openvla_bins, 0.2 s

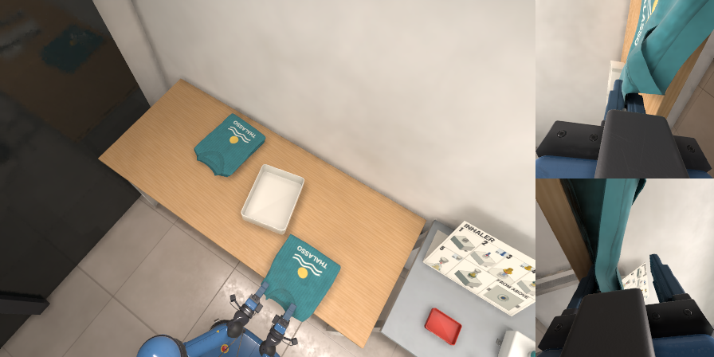R 117 579 1437, 53 -84 12, -14 -22 -97, 70. L -10 489 1438, 60 -68 42, -6 49 87, 8. Base. Camera 2388, 0 -42 -91

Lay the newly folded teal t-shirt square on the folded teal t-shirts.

135 127 124 120 123 130 189 128 128 128 128 128 128 1 128 128 128
